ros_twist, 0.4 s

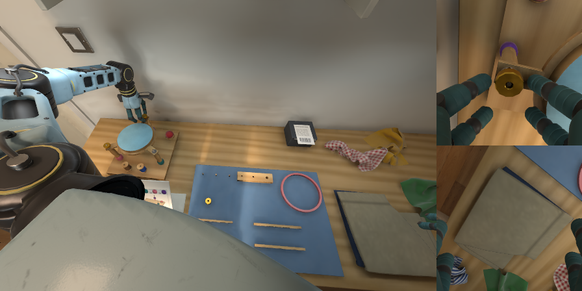R 378 -439 283, 0 0 -100, 50 87 0, 112, tips 19 -66 131, 19 66 131, -19 66 131, -19 -66 131. L 403 606 142, -5 6 -100, -82 -57 0, 32, tips 18 24 131, 19 -24 131, -19 -24 131, -19 24 131. Base. Head 29 57. Camera 114 34 715, 47 26 -84, 48 -88 0

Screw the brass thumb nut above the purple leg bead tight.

right_twist: {linear: {x: 0.000, y: 0.000, z: 0.000}, angular: {x: 0.00, y: 0.00, z: 0.00}}
right_gripper: {position: 0.112}
right_thumb: {thumb_x: 0.000, thumb_y: 0.000, thumb_z: 0.000}
right_index: {index_x: 0.000, index_y: 0.000, index_z: 0.000}
right_middle: {middle_x: 0.000, middle_y: 0.000, middle_z: 0.000}
right_ring: {ring_x: 0.000, ring_y: 0.000, ring_z: 0.000}
left_twist: {linear: {x: 0.000, y: 0.001, z: 0.000}, angular: {x: 0.00, y: 0.00, z: 0.00}}
left_gripper: {position: 0.024}
left_thumb: {thumb_x: 0.000, thumb_y: -0.012, thumb_z: 0.000}
left_index: {index_x: 0.000, index_y: 0.012, index_z: 0.000}
left_middle: {middle_x: 0.000, middle_y: 0.012, middle_z: 0.000}
left_ring: {ring_x: 0.000, ring_y: -0.014, ring_z: 0.000}
cmd_vel: {linear: {x: 0.000, y: 0.000}, angular: {z: 0.000}}
head: {pan: 0.00, tilt: 0.00}
